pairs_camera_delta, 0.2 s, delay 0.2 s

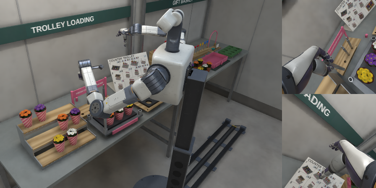R -158 -433 1888, -31 57 76, -54 -76 36, 96, tips 15 -12 123, 21 106 124, 4 106 125, -13 107 122, -28 104 102. L -368 -66 1614, -7 84 53, 28 53 -80, 9, tips 15 -32 124, 24 -55 126, 6 -58 125, -10 -40 61, -20 -38 54. Base. Camera 1132, 6 -85 -53

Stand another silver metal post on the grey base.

R: position x=+0 y=+0 z=+1 | L: position x=+7 y=+52 z=-31 rotation rx=-0.2 ry=+0.2 rz=-0.2 grip=-9 thumb thumb_x=+2 thumb_y=-16 thumb_z=-6 index index_x=-3 index_y=+9 index_z=-3 middle middle_x=+0 middle_y=+8 middle_z=-4 ring ring_x=+0 ring_y=+0 ring_z=+0 little little_x=+1 little_y=+0 little_z=+0 | base forward=+0 left=+0 turn_left=+0.0
